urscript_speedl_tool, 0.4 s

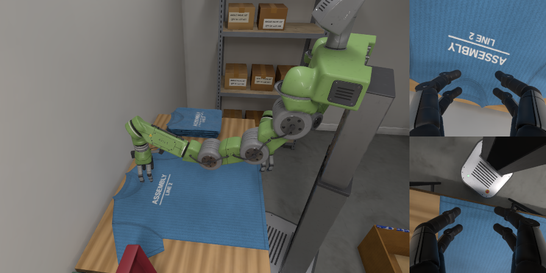R 279 781 831, 0 100 0, 13 0 -99, 60, tips 18 -38 147, 18 38 147, -18 38 147, -18 -38 147. L -265 756 746, 0 100 0, 14 0 -99, 61, tips 18 39 147, 18 -38 146, -18 -38 146, -18 38 146. Base. Camera 868, 0 59 81, 100 0 0

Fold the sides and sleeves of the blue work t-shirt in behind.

speedl(in_tool([0.000, 0.001, 0.000, 0.00, 0.00, 0.00]), a=5) # right
rq_move(134) # right
set_thumb([0.000, 0.000, 0.000]) # right
set_index([0.000, 0.000, 0.000]) # right
set_middle([0.000, 0.000, 0.000]) # right
set_ring([0.000, 0.000, 0.000]) # right
speedl(in_tool([-0.001, 0.000, 0.001, 0.00, 0.00, 0.00]), a=5) # left
rq_move(131) # left
set_thumb([0.000, 0.000, 0.000]) # left
set_index([0.000, 0.000, 0.000]) # left
set_middle([0.000, 0.000, 0.000]) # left
set_ring([0.000, 0.000, 0.000]) # left
set_base([0.066, 0.101, -0.500])
